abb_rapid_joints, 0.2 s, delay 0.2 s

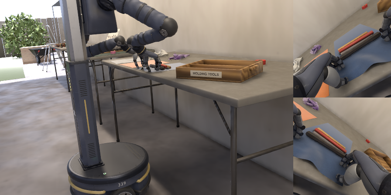R joints 52 39 -115 133 -9 -93 113, 326 -100 818, 12 7 -99, 99 -4 12, 29, tips 15 24 125, 21 67 125, 4 68 125, -12 68 122, -28 70 109. L joints -23 16 -33 133 -23 -67 38, 331 92 819, 12 -8 -99, -99 2 -12, 31, tips 15 -22 125, 21 -68 126, 4 -68 126, -13 -68 122, -28 -70 109. Torso joints 738. Base. Camera -418 -1678 1086, 39 89 -25, 91 -42 -8
T_ROB_R: MoveAbsJ [52.1,38.8,-115.4,133.3,-8.7,-92.6,113.1], vmax, fine, tool0;
T_ROB_R: g_MoveTo 28.9;
T_ROB_R: Set_thumb [15.2,23.9,124.7];
T_ROB_R: Set_index [20.8,67.4,125.1];
T_ROB_R: Set_middle [4.1,68.0,125.2];
T_ROB_R: Set_ring [-12.4,67.9,121.6];
T_ROB_R: Set_little [-28.1,70.2,109.4];
T_ROB_L: MoveAbsJ [-23.1,15.8,-33.2,132.7,-23.0,-66.8,38.4], vmax, fine, tool0;
T_ROB_L: g_MoveTo 30.8;
T_ROB_L: Set_thumb [14.6,-22.1,125.1];
T_ROB_L: Set_index [21.3,-67.9,125.7];
T_ROB_L: Set_middle [4.2,-67.9,125.6];
T_ROB_L: Set_ring [-12.6,-68.4,121.6];
T_ROB_L: Set_little [-27.9,-70.4,109.5];
Set_torso [737.9];
Set_base [0.0,0.0,0.0];

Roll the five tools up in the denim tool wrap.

T_ROB_R: MoveAbsJ [51.8,38.7,-115.7,133.3,-9.1,-92.9,113.2], vmax, fine, tool0;
T_ROB_R: g_MoveTo 26.3;
T_ROB_R: Set_thumb [15.1,26.1,124.3];
T_ROB_R: Set_index [20.8,67.5,125.0];
T_ROB_R: Set_middle [4.1,67.6,125.1];
T_ROB_R: Set_ring [-12.4,64.4,121.6];
T_ROB_R: Set_little [-27.1,66.2,109.4];
T_ROB_L: MoveAbsJ [-23.3,16.0,-33.3,132.6,-22.9,-66.8,38.2], vmax, fine, tool0;
T_ROB_L: g_MoveTo 33.8;
T_ROB_L: Set_thumb [14.6,-19.3,124.8];
T_ROB_L: Set_index [21.3,-68.0,125.7];
T_ROB_L: Set_middle [4.2,-68.0,125.5];
T_ROB_L: Set_ring [-12.6,-68.5,121.5];
T_ROB_L: Set_little [-27.8,-69.8,109.5];
